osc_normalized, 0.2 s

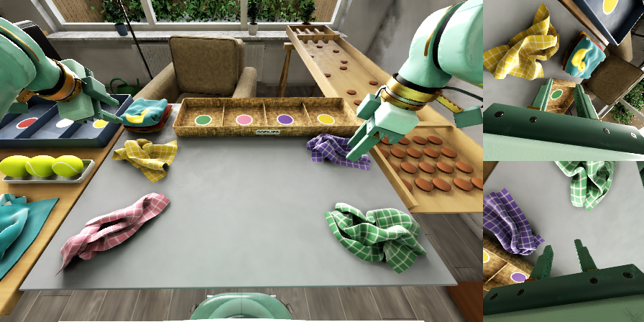R 468 -259 933, 0 10 -100, -89 45 4, 40. L 587 338 952, 56 1 -83, 79 27 54, 40. Base. Head 0 52. Camera 217 0 1205, 62 0 -78, 0 -100 0

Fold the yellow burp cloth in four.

[0.000, 0.000, 0.000, 0.000, 0.000, 0.000, 0.28, 0.000, -0.002, 0.001, 0.000, 0.000, 0.000, 0.28, -0.001, 0.030, 0.000, 0.000, 0.000]
